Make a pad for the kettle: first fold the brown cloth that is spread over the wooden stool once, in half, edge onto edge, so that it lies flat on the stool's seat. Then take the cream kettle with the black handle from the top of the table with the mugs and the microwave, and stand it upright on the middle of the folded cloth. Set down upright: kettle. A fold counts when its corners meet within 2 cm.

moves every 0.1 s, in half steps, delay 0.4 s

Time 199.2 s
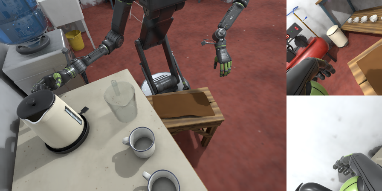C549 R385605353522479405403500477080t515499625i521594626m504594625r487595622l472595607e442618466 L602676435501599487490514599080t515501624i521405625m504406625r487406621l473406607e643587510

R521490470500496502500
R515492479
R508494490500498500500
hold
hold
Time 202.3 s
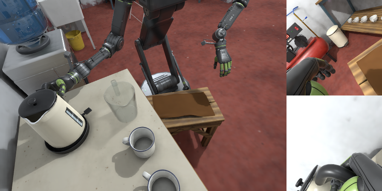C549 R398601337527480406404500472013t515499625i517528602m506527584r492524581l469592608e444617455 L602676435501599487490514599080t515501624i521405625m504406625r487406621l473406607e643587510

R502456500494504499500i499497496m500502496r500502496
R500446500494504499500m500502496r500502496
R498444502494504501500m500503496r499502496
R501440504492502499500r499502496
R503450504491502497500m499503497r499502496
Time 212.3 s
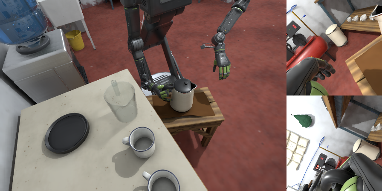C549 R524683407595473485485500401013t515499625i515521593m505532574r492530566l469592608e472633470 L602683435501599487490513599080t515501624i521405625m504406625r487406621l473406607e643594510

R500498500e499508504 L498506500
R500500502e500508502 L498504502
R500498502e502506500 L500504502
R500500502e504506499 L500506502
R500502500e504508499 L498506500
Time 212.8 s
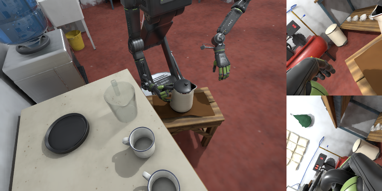C549 R524684407595473485485500401013t515499625i515521593m505532574r492530566l469592608e472634470 L602684435501599487490513599080t515501624i521405625m504406625r487406621l473406607e643595510

R500502500e502508500 L498506500
R500504500e502508500 L498508500
R500508502e502508500 L498508500
R500492500501500496500e495498507 L500496500e500498500
Re500494500
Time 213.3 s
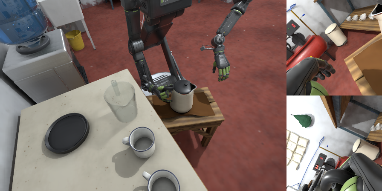C549 R524686407595473486485500401012t515499625i515521593m505532574r492530566l469592608e472637470 L602687435501599487490513599080t515501624i521405625m504406625r487406621l473406607e643597510

hold
hold
hold
R500500502502500502500
R502504502504500509500
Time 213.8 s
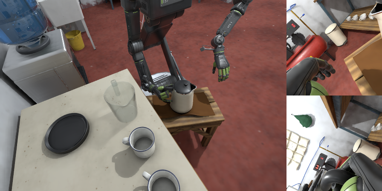C549 R524686407595472486485499401013t515499625i515521593m505532574r492530566l469592608e471637471 L602687435501599486490514599080t515501624i521405625m504406625r487406621l473406607e643598510

R500506500504500513500
R498506500506500513500
R498506500i500499498m500502498
Ri499498497
Rm499502498
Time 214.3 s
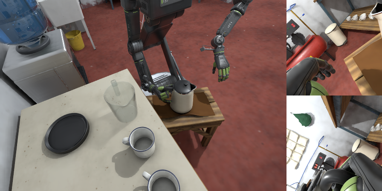C549 R524687407596476486485499401012t515499625i515521593m505532573r492530566l469592608e470637472 L602687435501599487490514599080t515501624i521405625m504406625r487406621l473406607e643598510

Rr500502497
R496506501501500504500i500499499r500501498
R494506499i501500500m501500500r500500499
R489502498t500499500i501501501m501500501r500500501l500501500
R489502498t500496500i501504503m500501502r499501502l500503499
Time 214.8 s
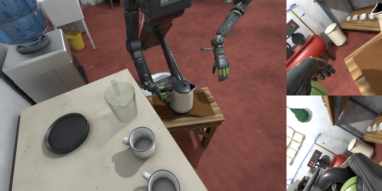C549 R524688407597482485485500401012t515499625i515519591m505533572r492531565l469592608e467637475 L602687435501599486490514599080t515501624i521405625m504406625r487406621l473406607e643598510

R489502498t500494500i501505504m500503502r499502501l500505498
R487500498t500491498i508540528m500526536r497520536l501508496
R487500498500500500500i508566532m500553548r495557553l502503499
R491500497t500497499i506562524m499559541r498561545l503498501
R494500499t500502501i500533506m499533515r499541518l502496502
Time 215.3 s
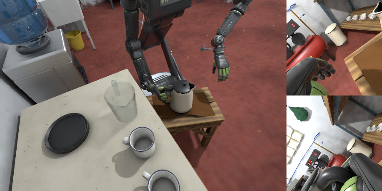C549 R524689407598484485485500401015t515498625i515520591m505534573r492531567l469593608e467637475 L602687435501599486490514599080t515501624i521405625m504406625r487406621l473406607e643598510

R494500499t500506501i497513500m500512503r500513502
R494500499t500509501m500502501r500504501
R493500497i499504500m500503501
R491500497i500502500m500502501r500503500
R492500499r500502500
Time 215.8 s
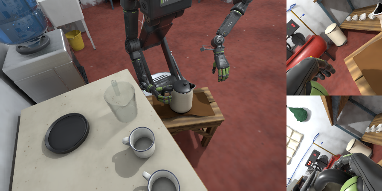C549 R521689406598484485485500401084t515490623i524588625m504591624r488589620l472596606e466637475 L602687435501599486490514599080t515501624i521405625m504406625r487406621l473406607e643598510

R492500499m500501500
R491500497i500501500
R493498497
R494500499
R490500500
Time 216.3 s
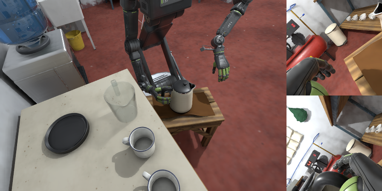C549 R519689406598484485485500401080t515499624i521593625m504594625r488594621l472596607e465637474 L602687435501599486490514599080t515501624i521405625m504406625r487406621l473406607e643598510

R475502498500504500500
R458506502500510500500
R437506509500514500500
R424502518500518500500
R425488534500524500500
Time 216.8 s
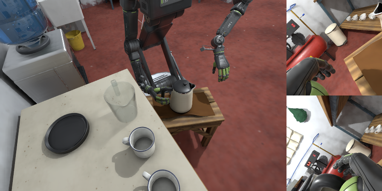C549 R517690405598484485485500401080t515499624i521594625m504594625r488595621l472596607e464637473 L602687435501599487490514599080t515501624i521405625m504406625r487406621l473406607e643598510

R435474548500526502500
R444468553500524502500
R454470547500522500500e492478583
R466476537500518500500
R476484525500512500500
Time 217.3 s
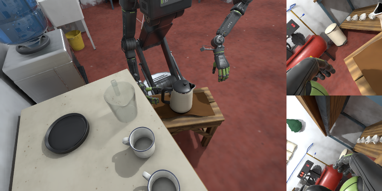C549 R502690408595485473473500404080t515499624i521594625m504594625r488595621l472596607e458635481 L602687435501599487490514599080t515501624i521405625m504406625r487406621l473406607e643598510

R486492513
hold
hold
hold
hold
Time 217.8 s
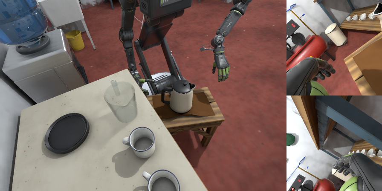C549 R489683420588487454454500411080t515499624i521594625m504594625r488595621l472596607e455630501 L602687435501599486490514599080t515501624i521405625m504406625r487406621l473406607e643598510

R502500498
R502502498
hold
hold
hold
hold
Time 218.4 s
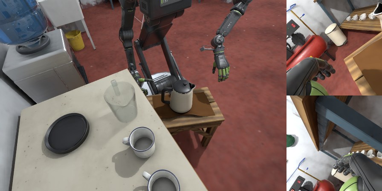C549 R488683420587486454453500412080t515499624i521594625m504594625r488595621l472596607e455629501 L602687435501599486490514599080t515501624i521405625m504406625r487406621l473406607e643598510

hold
hold
hold
hold
hold
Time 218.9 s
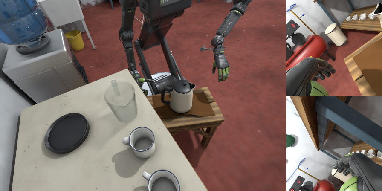C549 R488683420588486454453500412080t515499624i521594625m504594625r488595621l472596607e455630501 L602687435501599486490514599080t515501624i521405625m504406625r487406621l473406607e643598510

hold
hold
hold
hold
hold
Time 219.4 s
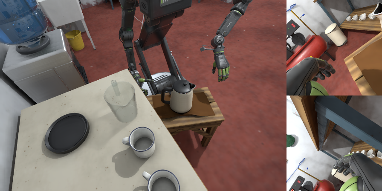C549 R488683420588486454453500412080t515499624i521594625m504594625r488595621l472596607e455630501 L602687435501599486490514599080t515501624i521405625m504406625r487406621l473406607e643598510

done
